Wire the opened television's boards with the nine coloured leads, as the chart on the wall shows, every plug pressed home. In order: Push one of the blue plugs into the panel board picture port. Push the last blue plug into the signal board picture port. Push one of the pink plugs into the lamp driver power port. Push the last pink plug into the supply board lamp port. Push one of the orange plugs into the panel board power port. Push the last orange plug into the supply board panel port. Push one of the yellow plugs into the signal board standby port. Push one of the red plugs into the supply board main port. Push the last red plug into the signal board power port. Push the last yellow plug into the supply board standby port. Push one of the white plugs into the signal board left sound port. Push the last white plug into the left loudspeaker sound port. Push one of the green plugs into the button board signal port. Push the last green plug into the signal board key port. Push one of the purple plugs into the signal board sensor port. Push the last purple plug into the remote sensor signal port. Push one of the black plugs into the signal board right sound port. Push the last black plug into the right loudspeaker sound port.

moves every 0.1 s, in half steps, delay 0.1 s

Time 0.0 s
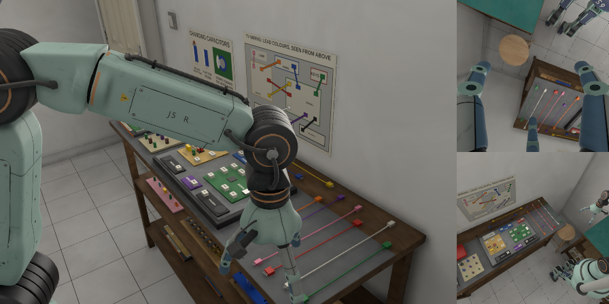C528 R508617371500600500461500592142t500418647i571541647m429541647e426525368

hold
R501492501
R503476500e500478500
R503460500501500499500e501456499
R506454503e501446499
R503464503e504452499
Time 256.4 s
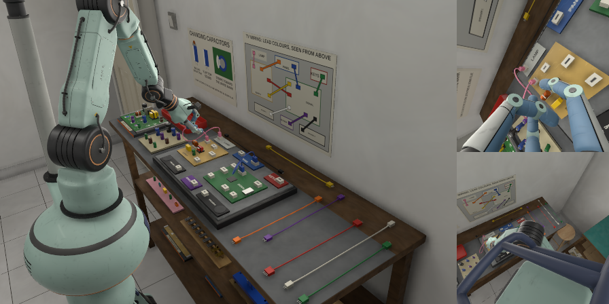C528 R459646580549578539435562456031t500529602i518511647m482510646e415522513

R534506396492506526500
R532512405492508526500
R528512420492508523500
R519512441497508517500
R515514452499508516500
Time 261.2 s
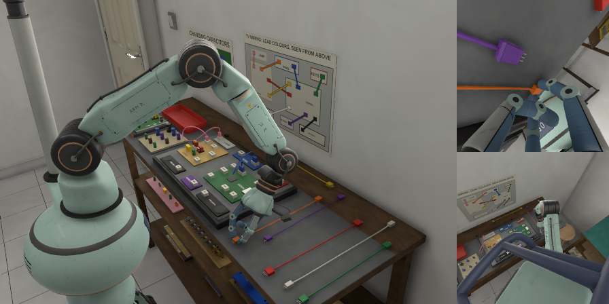C528 R493680462450580466434439456028t500529602i516509648m484510649e476558480

Ri499498500m504493499
hold
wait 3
R499506496
R499502496
Ri499498500
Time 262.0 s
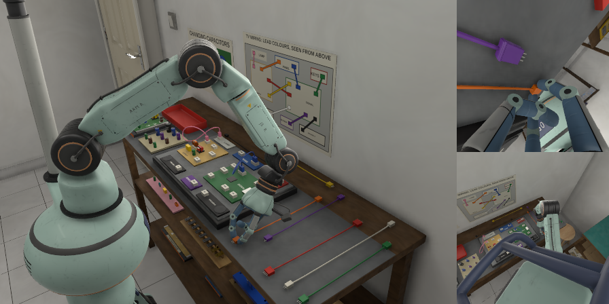C528 R493680462449580467434439456027t500529602i515508648m484509650e476558480

Ri498498500
hold
Ri497498499m505494498
Ri492497498m507497497
Ri485493492m515493493
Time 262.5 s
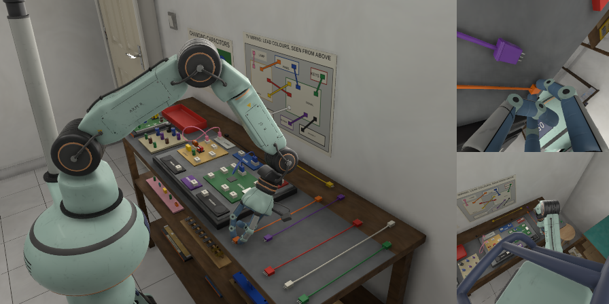C528 R493680462450580467434440456026t500529602i514507649m484508650e476558480

Ri487493493
Rm513493494
Ri489495494
hold
Ri489495495
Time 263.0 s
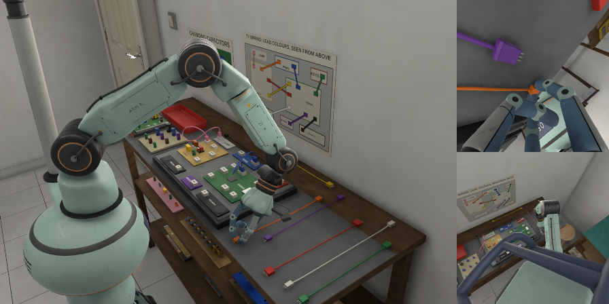C528 R493680462450580466434440456023t500529602i512505648m485507649e476558480

Ri490496495
hold
hold
Ri486493492m515493493
hold
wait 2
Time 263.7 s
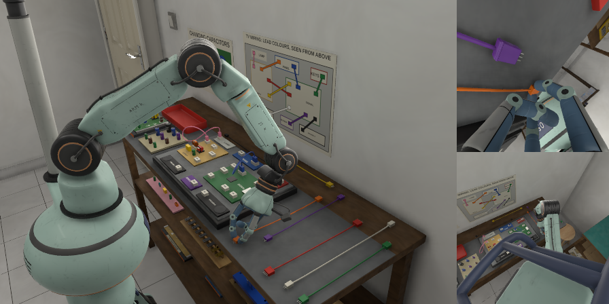C528 R493680462450580466434440456023t500529602i512505647m485507649e476558480

Ri486494493
hold
Ri486495493
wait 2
R502484499503498498500
R503462500506494495500
R507442507515484487500
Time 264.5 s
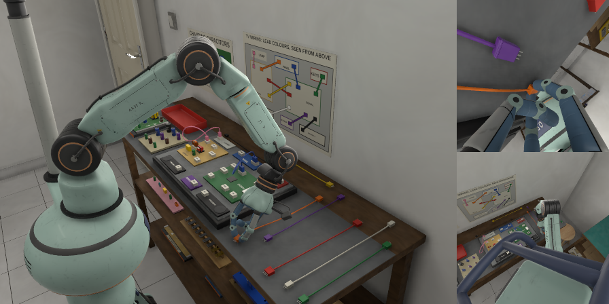C528 R493677462451581467434441454021t500528602i511502646m485504649e475556480

R511434512524474478500
R513434518529468472500
R517438520532464469500
R519444523530466470500
R523446528530468470500
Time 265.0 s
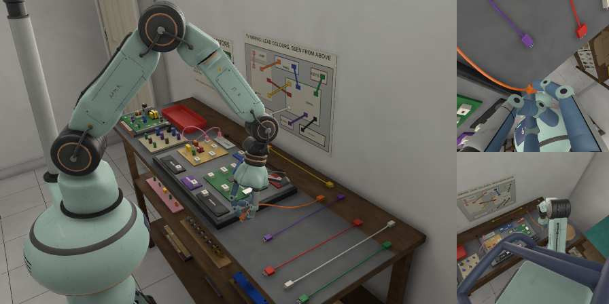C528 R497662466477594477439467428021t500528602i511501646m485504649e458535478

R523452528527472476500
R520460525520478480500
R513478515510488490500
hold
hold
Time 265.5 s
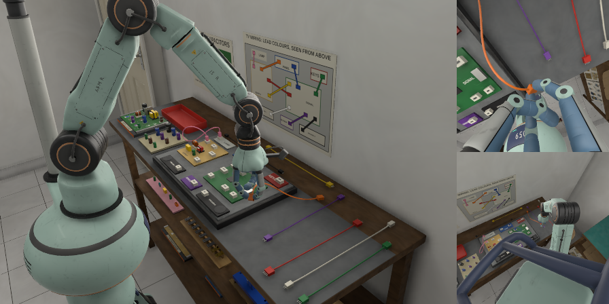C528 R503651473500600494454495412021t500529602i511501646m485504649e445524476

hold
hold
hold
hold
hold
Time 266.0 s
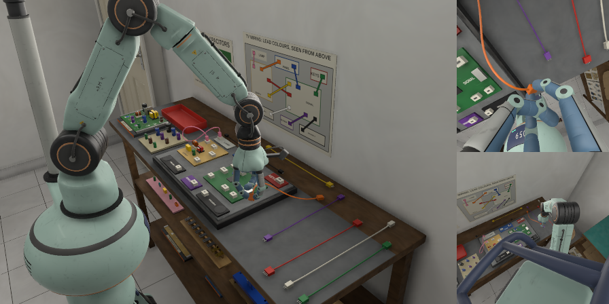C528 R503651473499600494453495412021t500529602i511501646m485504649e445524475

hold
R497500500
R497500502 B500499500
R498500504 B500498500
R498500504 B500497500
R495500506 B500496500
R494500509 B501495500
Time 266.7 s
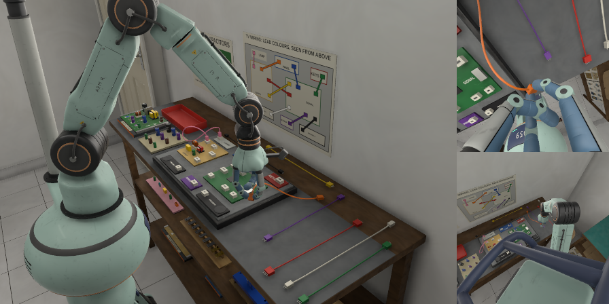C528 R503651473499600494453495412021t500529602i511501646m485504649e445524475

R493500510 B501493500
R493502510 B500492500
R491502511 B500492500
R488500514 B501492500
R487498517 B501491500
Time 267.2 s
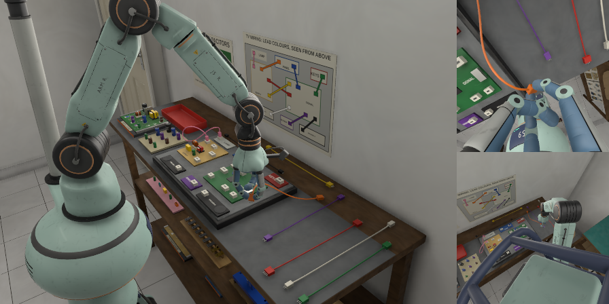C528 R503651473499600494453495412021t500529602i511501646m485504649e446523473

R489500518 B501489500
R487500517 B500488500
R486500518 B500487500
R485500521 B501487500
R486500522 B501487500
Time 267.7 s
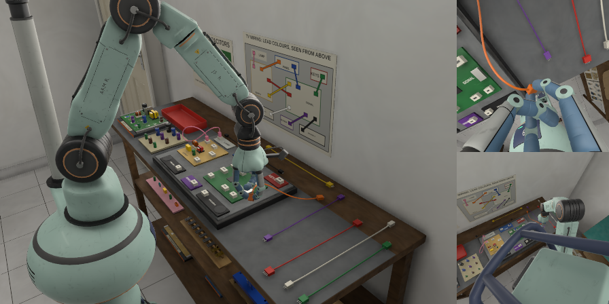C528 R503651473500600494453495412021t500529602i511501646m485504649e447522470

R483500525 B501486500
R482500523 B501485500
R482500523503500500500 B501485500
R483500525 B501485500
R480500527 B501484500
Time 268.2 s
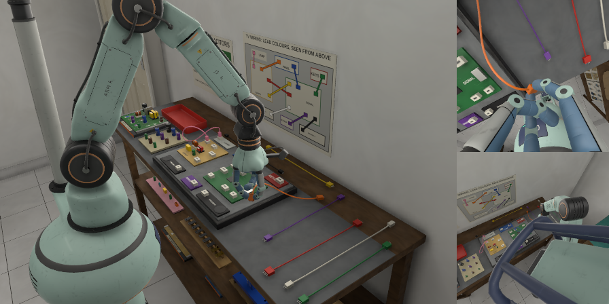C528 R503651473500600495453495412021t500529602i511501646m485504649e449521466

R480500527 B501483500
R482500526 B501483501
R482500526 B501483501
R480500527 B501483500
R480500527 B501484500
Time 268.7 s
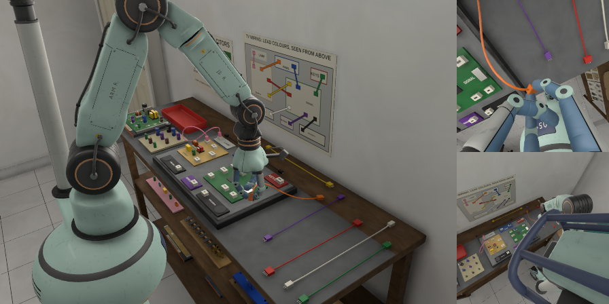C528 R503651473500600495453496412021t500529602i511501646m485504649e452520462

R480500527 B501484500
R480500527 B501483500
R482500526 B501483500
R482500526 B501483500
R482500526 B501484500
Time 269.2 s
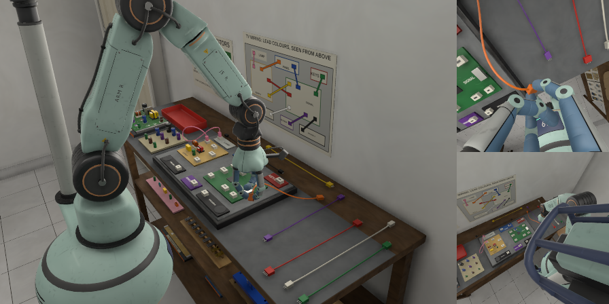C528 R503651473500600495453496412021t500529602i511501646m485504649e454519457

R482500526 B501485500
R483500525 B501485500
R483500525 B501485500
R484500522 B501486500
R484500522 B501486500
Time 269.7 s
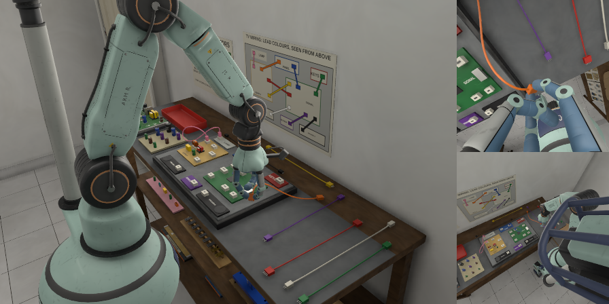C528 R503651473500600495453496412021t500529602i511501646m485504649e457519452

R484500522 B501487500
R487500519 B501488500
R488500518 B500488500
R487500519 B500489500
R488500514 B501490500
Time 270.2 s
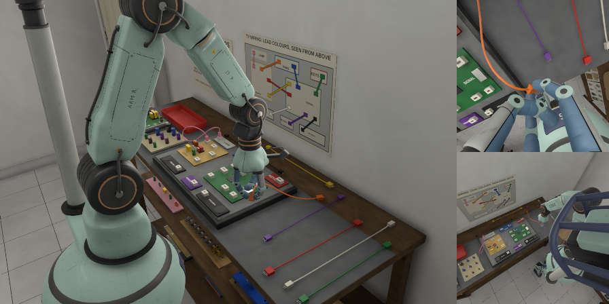C528 R503651472500600495453496412021t500529602i511501646m485504649e460518448

R491500514 B501491500
R491500514 B501492500
R491500511 B500493500
R493500510 B500494500
R494500509 B500494500
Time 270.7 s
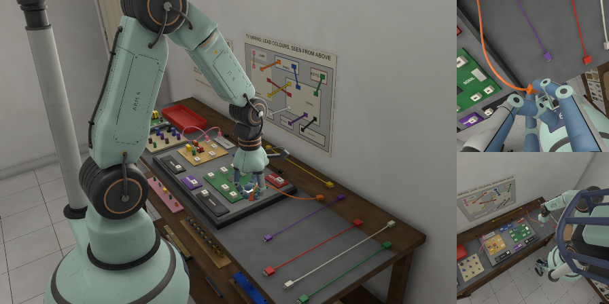C528 R503651472499600495453496412021t500529602i511501646m485504649e461518446

R495500506 B500495500
R496500505 B500497500
B501498500
R498500504
hold
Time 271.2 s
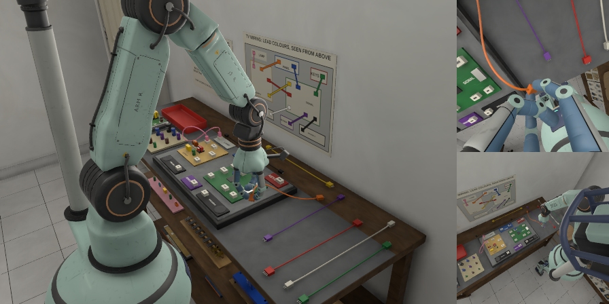C528 R503651472499600495453496412021t500529602i511501646m485504649e462518445

hold
hold
R514494519505502496500
R533490543513506493500
R544488564522512489500
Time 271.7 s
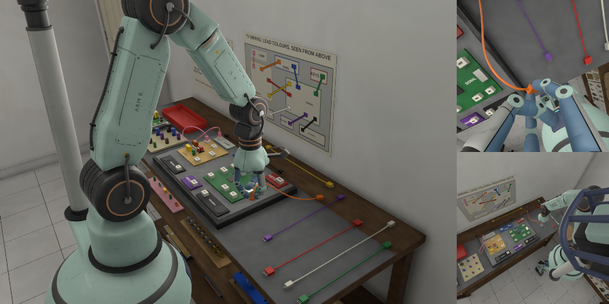C528 R505650474501600497453497412021t500529602i511501646m485504649e462518445

R553486580532520487500
R556484591535524484500
R558484601536524481500
R552484606534520478500
R545484606531518475500
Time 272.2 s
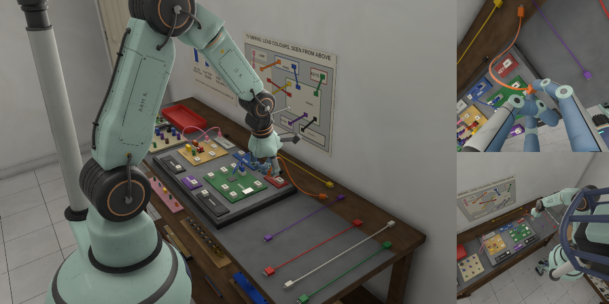C528 R519647497515596522440527425021t500529602i511501646m485504649e465521448

R538488611530516476500
R535490616528514477500
R525496620528514477500
R511500621529512479500
R496498624529506479500
